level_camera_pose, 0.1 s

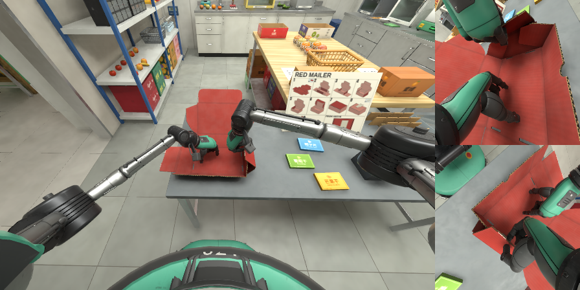R 118 480 376, 63 74 24, -77 64 4, 0, tips 18 34 107, 19 49 108, 7 45 63, -10 43 56, -22 42 51. L -37 559 390, 0 100 0, -87 0 -50, 47, tips 15 -4 127, 15 -88 128, 6 -45 63, -10 -43 56, -22 -42 51. Base. Head 1 47. Camera 577, 0 77 64, 100 0 0
R530620344563574524423564504000t500500500i500500500m500500500r500500500l500500500 L491640347500600500413500450047t500500500i500500500m500500500r500500500l500500500 B500500500 E500500

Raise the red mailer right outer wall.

R529617344561576521421561506000t500499500i500502501 L488636347501600498415500448031t500489500i500507500l501500500
